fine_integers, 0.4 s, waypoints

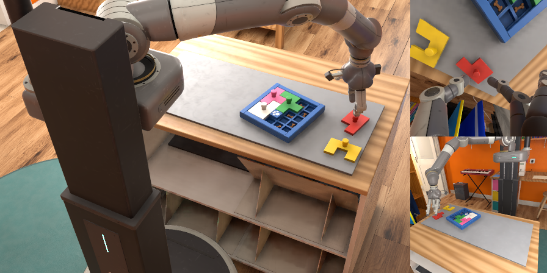R 615 -465 94, 10 -3 -99, 87 48 7, 38, tips 0 -32 176, 30 124 157, 0 30 178, -30 125 157. Camera -698 -673 1170, 63 37 -69, 46 -89 -6
61512,-46512,9387,15522,26148,327,3835,0,-3178,17566,3034,12447,15701,0,2987,17774,-3034,12481,15655

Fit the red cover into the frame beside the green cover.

61582,-47330,8141,15147,26297,253,3908,0,-3277,17563,3034,12407,15754,0,2998,17767,-3034,12489,15646
